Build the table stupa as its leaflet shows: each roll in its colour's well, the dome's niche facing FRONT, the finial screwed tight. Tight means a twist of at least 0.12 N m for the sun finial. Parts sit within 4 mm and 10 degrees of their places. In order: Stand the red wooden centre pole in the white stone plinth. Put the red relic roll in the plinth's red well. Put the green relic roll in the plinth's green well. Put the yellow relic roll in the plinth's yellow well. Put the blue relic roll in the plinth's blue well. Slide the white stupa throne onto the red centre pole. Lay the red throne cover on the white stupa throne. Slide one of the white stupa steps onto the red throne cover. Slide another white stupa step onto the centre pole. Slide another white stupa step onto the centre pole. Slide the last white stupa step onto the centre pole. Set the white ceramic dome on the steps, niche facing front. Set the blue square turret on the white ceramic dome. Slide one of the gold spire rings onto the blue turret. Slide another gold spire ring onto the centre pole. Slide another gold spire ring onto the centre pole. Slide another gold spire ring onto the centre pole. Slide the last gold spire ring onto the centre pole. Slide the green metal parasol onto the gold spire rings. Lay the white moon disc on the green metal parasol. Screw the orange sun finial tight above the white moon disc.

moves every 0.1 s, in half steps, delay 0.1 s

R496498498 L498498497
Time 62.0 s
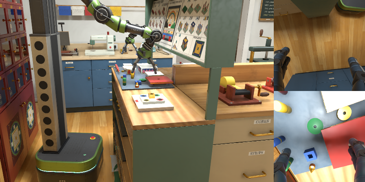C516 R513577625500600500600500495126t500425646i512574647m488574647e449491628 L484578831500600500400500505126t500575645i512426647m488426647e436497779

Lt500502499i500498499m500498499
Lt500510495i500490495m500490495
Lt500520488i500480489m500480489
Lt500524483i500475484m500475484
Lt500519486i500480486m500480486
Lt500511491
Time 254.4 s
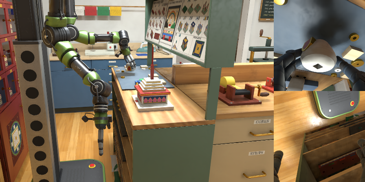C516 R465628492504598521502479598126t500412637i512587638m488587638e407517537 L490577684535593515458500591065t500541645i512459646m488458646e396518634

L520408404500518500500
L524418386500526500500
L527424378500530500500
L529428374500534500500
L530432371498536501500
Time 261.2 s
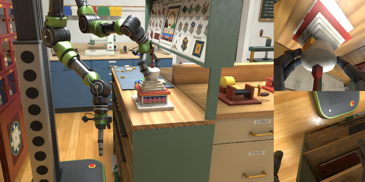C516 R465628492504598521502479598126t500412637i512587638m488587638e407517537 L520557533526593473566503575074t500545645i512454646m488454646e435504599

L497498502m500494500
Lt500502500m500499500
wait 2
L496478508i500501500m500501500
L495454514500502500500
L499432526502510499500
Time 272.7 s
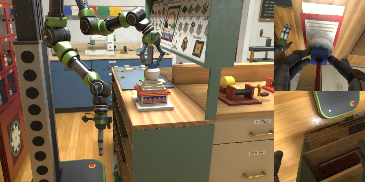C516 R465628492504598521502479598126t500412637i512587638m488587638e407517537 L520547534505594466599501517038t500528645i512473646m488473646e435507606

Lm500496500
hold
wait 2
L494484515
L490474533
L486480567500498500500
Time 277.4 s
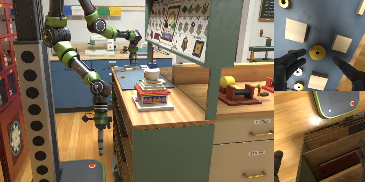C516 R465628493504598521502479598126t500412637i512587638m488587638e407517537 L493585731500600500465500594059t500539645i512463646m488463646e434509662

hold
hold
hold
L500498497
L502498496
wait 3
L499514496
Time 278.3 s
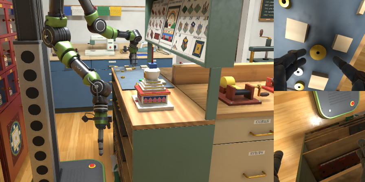C516 R465628493504598521502479598126t500412637i512587638m488587638e407517537 L493585731500600500465500594059t500539645i512463646m488463646e434509662

L500528493
L500536493502502499500
L499532496t500496500i500504500m500504500
L499522498t500495500i500505500m500505500
L499514498
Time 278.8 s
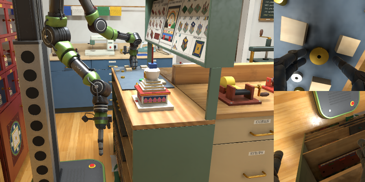C516 R465628493504598521502479598126t500412637i512587638m488587638e407517537 L493591730500600500466500594056t500537645i512464646m488464646e435508662

Lt500495500i500505500m500505500
L499502498t500495500i500505500m500505500
hold
Lt500496500i500505500m500505500
Lt500501500i500505500m500505500
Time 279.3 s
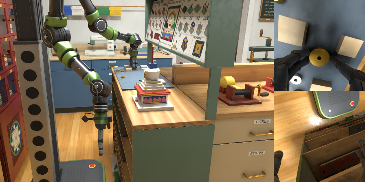C516 R465628492504598521502479598126t500412637i512587638m488587638e407517537 L493592730500600500466500594043t500531645i512470646m488470646e435508662

Lt500501500
Lt500499500i500500501m500501500
Lt500494499i500501500m500501500
Lt500491498i500503499m500503499
Lt500490498i500505499m500505499
L499488498t500492498m500506498
L498464497i500507499m500507499
L503446480
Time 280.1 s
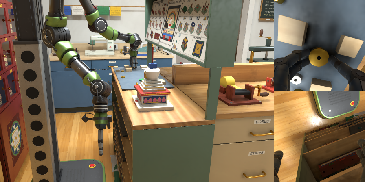C516 R465628493504598521502479598126t500412637i512587638m488587638e407517537 L493592730501600500466500594039t500528645i512472646m488472646e435508662

L508440448
L515446415
L525452388500502500500
L529456374500506500500
L533458369498514501500
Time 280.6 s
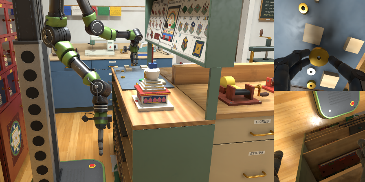C516 R465627493504598521502479598126t500412637i512587638m488587638e407517537 L496582719501600501466500594039t500528645i512472647m488473647e430512654

L533460369498520501500
L533460369498528501500
L531458370497532500500
L530456371497536500500
L528454372499538498500
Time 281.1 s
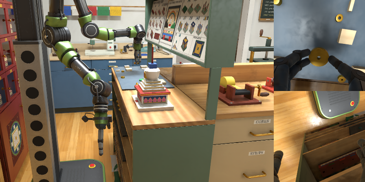C516 R465628492504598521502479598126t500412637i512587638m488587638e407517537 L502573691500600501480499598039t500528645i512472647m488473647e425515644

L530452371500538500500
L529450370500538500500
L529448370498538501500
L527446368497538500500
L526442367497538500500
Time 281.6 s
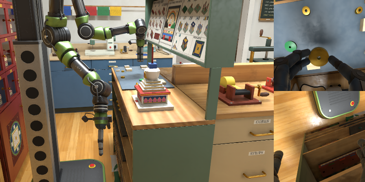C516 R465628492504598521502479598126t500412637i512587638m488587638e407517537 L508563664500600501507499600039t500528645i512472647m488473647e421516637

L526440367497538500500
L524438371498538501500
L521438373500538500500
L517440374500536500500
L514440373497536500500
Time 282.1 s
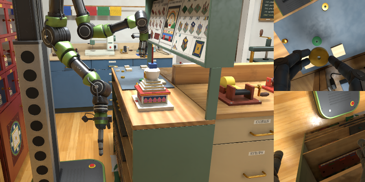C516 R465628492504598521502479598126t500412637i512587638m488587638e407517537 L513553639500600501532499595039t500528645i512472647m488473647e424516632

L513440372497536500500
L513440372497538500500
L511440373500538500500
L509442374500538500500
L508446373498538501500
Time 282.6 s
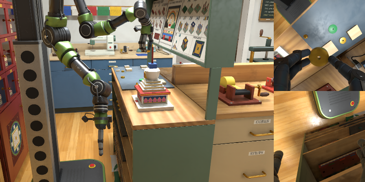C516 R465628492504598521502479598126t500412637i512587638m488587638e407517537 L516539610501600500558499581039t500528645i512472647m488473647e430513624

L507446371497538500500
L507448371497538500500
L504448371500536500500
L504448371500532500500
L506448370500526500500
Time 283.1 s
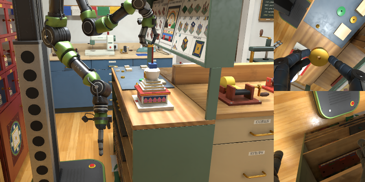C516 R465628492504598521502479598126t500412637i512587638m488587638e407517537 L518528582500600500578500562039t500528645i512472647m488473647e437508613

L507452368497520500500
L510454369497512500500
L510458369
L508464373
L504476381
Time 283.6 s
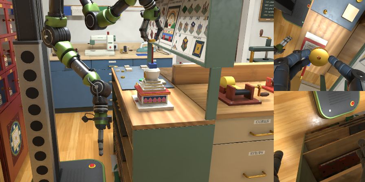C516 R465628492504598521502479598126t500412637i512587638m488587638e407517537 L520519554500600500586500551039t500528645i512472647m488473647e445498597

L501492403
L499508430499502498500
L500514460
L499512483
hold
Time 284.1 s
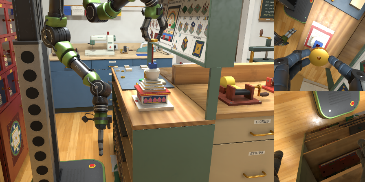C516 R465628492504598521502479598126t500412637i512587638m488587638e407517537 L521518535500600500586500551039t500528645i512472647m488473647e448489586

L497500500
hold
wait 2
L497496502
L496496505
L495496506
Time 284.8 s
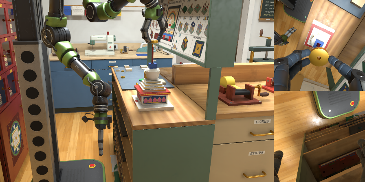C516 R465628492504598521502479598126t500412637i512587638m488587638e407517537 L521519534501600500586500550039t500528645i512472647m488473647e448489585

hold
Lt500493499i500507498m500508498
hold
hold
L496500495500500503500
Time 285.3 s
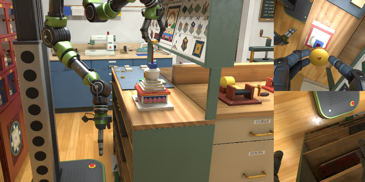C516 R465628492504598521502479598126t500412637i512587638m488587638e407517537 L520519534500600500586500551039t500529645i512473646m488473647e448489586

L497502490499500506500
L495508491
L496514495
L496520501
L497522502
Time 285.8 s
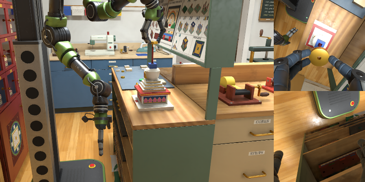C516 R465628492504598521502479598126t500412637i512587638m488587638e407517537 L520520533498600500586502550039t500529645i512473646m488473646e449488585

L497526502
L498534501
L498550501
L500564500
L498572501
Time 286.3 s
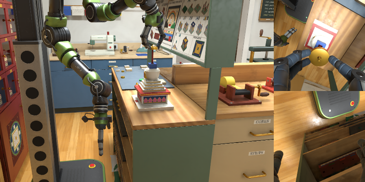C516 R465628492504598521502479598126t500412637i512587638m488587638e407517537 L520527533498600500586502551039t500529645i512473646m488473646e448489586

L497570502
L497558502
L496544501
L497526500
L496516501t500494499i500504499m500505499
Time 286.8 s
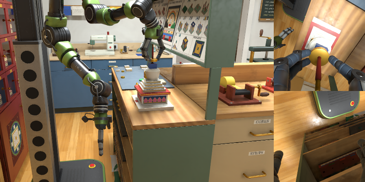C516 R465628492504598521502479598126t500412637i512587638m488587638e407517537 L521541532498600500586502551039t500529645i512473646m488473646e447491587

L498506501t500498500i500501500m500502500
Lt500501500i500499500m500499500
Lt500502500i500498500m500498500
Lt500504500i500497500m500497500
Lt500504500i500496500m500496500
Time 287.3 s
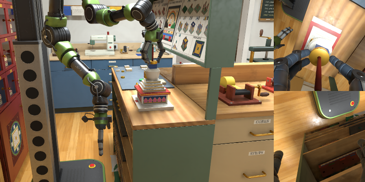C516 R465628492504598521502479598126t500412637i512587638m488587638e407517537 L520543532498600500586502550042t500531645i512471646m488472647e447491587

L497498502t500507500i500492500m500491500
hold
hold
hold
Lt500501500
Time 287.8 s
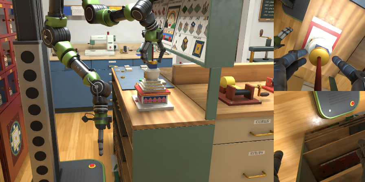C516 R465628492504598521502479598126t500412637i512587638m488587638e407517537 L520543532498600500586502551058t500538645i512463646m488463647e447491587

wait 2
L498480504
L498462514
L495462549
L493474589
L487490621
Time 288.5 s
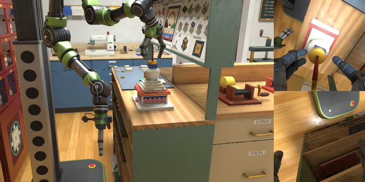C516 R465628492504598521502479598126t500412637i512587638m488587638e407517537 L521539534498600499586502550058t500538645i512463646m488463647e447492588

L484498633t500499500m500501500
L479506637t500496500i500503500m500503500
L475512638t500498500i500502500m500502500
L474520636502500499500t500497500i500503500m500503500
L474530633t500499500i500501500m500501500
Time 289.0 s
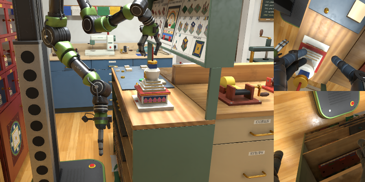C516 R465628492504598521502479598126t500412637i512587638m488587638e407517537 L518539564498600499586502550054t500536645i512465646m488465647e439505605

L476542629
L479552627
L488562625
L498568622
L510574621
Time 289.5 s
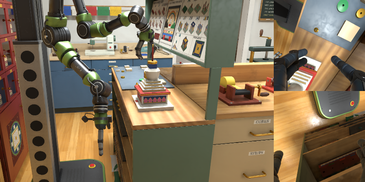C516 R465628492504598521502479598126t500412637i512587638m488587638e407517537 L514549591498600499586502550053t500535645i512465646m488465647e427514621

L517576618500500497500
L524578613
L527578608
L533578606
L539576604
